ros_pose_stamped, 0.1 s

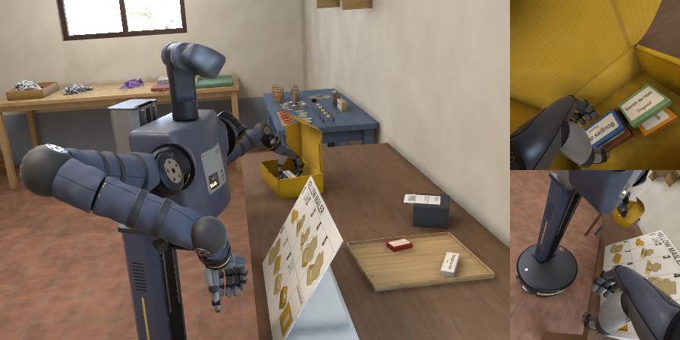R 271 -359 915, 0 0 -100, -17 99 0, 42, tips 15 18 124, 21 75 126, 4 75 125, -12 75 121, -28 78 109. L 128 742 818, 0 0 -100, -84 -54 0, 58, tips 15 -10 125, 21 -82 126, 4 -85 125, -12 -83 122, -27 -83 109. Base. Camera 691 -1257 1517, -32 90 -31, 95 32 -6
right_pose: {position: {x: 0.2714, y: -0.3587, z: 0.9146}, orientation: {x: -0.086, y: 0.996, z: -0.002, w: 0.000}}
right_gripper: {position: 0.0421}
right_thumb: {thumb_x: 0.0155, thumb_y: 0.0182, thumb_z: 0.1242}
right_index: {index_x: 0.0213, index_y: 0.0753, index_z: 0.1255}
right_middle: {middle_x: 0.0041, middle_y: 0.0753, middle_z: 0.1252}
right_ring: {ring_x: -0.0123, ring_y: 0.0754, ring_z: 0.1215}
right_little: {little_x: -0.0276, little_y: 0.0775, little_z: 0.1095}
left_pose: {position: {x: 0.1281, y: 0.7415, z: 0.8184}, orientation: {x: -0.876, y: 0.482, z: -0.001, w: 0.001}}
left_gripper: {position: 0.0584}
left_thumb: {thumb_x: 0.0148, thumb_y: -0.0103, thumb_z: 0.1246}
left_index: {index_x: 0.0210, index_y: -0.0823, index_z: 0.1256}
left_middle: {middle_x: 0.0037, middle_y: -0.0852, middle_z: 0.1252}
left_ring: {ring_x: -0.0125, ring_y: -0.0828, ring_z: 0.1219}
left_little: {little_x: -0.0268, little_y: -0.0827, little_z: 0.1094}
base: {forward: 0.0000, left: 0.0000, turn_left: 0.000}

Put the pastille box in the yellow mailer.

right_pose: {position: {x: 0.2715, y: -0.3588, z: 0.9146}, orientation: {x: -0.086, y: 0.996, z: -0.002, w: 0.000}}
right_gripper: {position: 0.0419}
right_thumb: {thumb_x: 0.0152, thumb_y: 0.0184, thumb_z: 0.1248}
right_little: {little_x: -0.0276, little_y: 0.0777, little_z: 0.1095}
left_pose: {position: {x: 0.1282, y: 0.7416, z: 0.8188}, orientation: {x: -0.876, y: 0.482, z: -0.001, w: 0.001}}
left_gripper: {position: 0.0563}
left_thumb: {thumb_x: 0.0149, thumb_y: -0.0106, thumb_z: 0.1247}
left_index: {index_x: 0.0210, index_y: -0.0821, index_z: 0.1256}
left_middle: {middle_x: 0.0037, middle_y: -0.0832, middle_z: 0.1253}
left_ring: {ring_x: -0.0124, ring_y: -0.0831, ring_z: 0.1219}
left_little: {little_x: -0.0270, little_y: -0.0837, little_z: 0.1094}
base: {forward: 0.0001, left: 0.0001, turn_left: 0.000}
